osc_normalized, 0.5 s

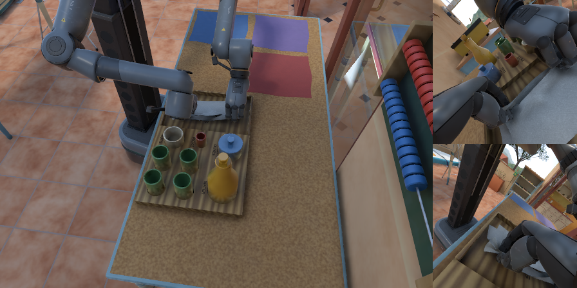R 362 -343 26, -7 7 -100, -25 96 9, 2, tips 20 38 123, 24 57 124, 6 56 124, -13 40 66. L 518 -281 32, 5 -2 -100, -26 97 -3, 3, tips 19 -37 124, 24 -57 124, 6 -55 123, -13 -41 67. Base. Camera 737 -952 836, -22 54 -81, 92 39 0

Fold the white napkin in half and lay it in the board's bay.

[-0.004, 0.000, 0.003, 0.003, -0.009, 0.003, 0.48, -0.014, -0.052, -0.002, 0.000, 0.007, -0.006, 0.000, 0.003, -0.005, 0.000, 0.000, 0.000, 0.000, 0.000, 0.000, 0.000, 0.000, 0.000, 0.61, 0.008, 0.012, 0.000, 0.000, -0.006, -0.004, 0.000, -0.016, 0.000, 0.000, 0.000, 0.000, 0.000, 0.000, 0.000]
